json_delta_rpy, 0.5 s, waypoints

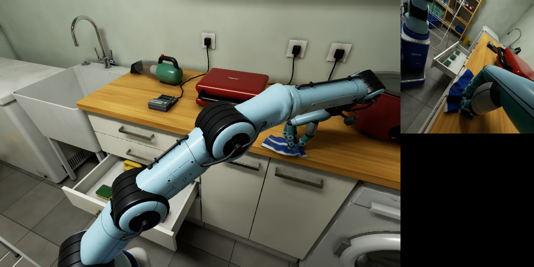R 330 -716 504, -1 -1 -100, 70 71 -1, 0, tips 18 43 149, 25 61 150, 5 61 150, -15 57 144, -33 60 130. Camera -63 -197 1000, 73 -29 -62, -38 -92 -2

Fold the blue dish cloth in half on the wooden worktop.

{"arm": {"position": {"x": 1.9, "y": -0.1, "z": 14.3}, "rotation": {"roll": 0.3, "pitch": -0.3, "yaw": 0.0}, "thumb": {"thumb_x": 1.0, "thumb_y": 22.7, "thumb_z": -7.4}, "index": {"index_x": -1.0, "index_y": -10.1, "index_z": -4.1}, "middle": {"middle_x": 0.0, "middle_y": -3.0, "middle_z": -3.2}, "ring": {"ring_x": 0.0, "ring_y": 0.4, "ring_z": 0.0}, "little": {"little_x": 0.1, "little_y": 0.5, "little_z": -0.1}}}
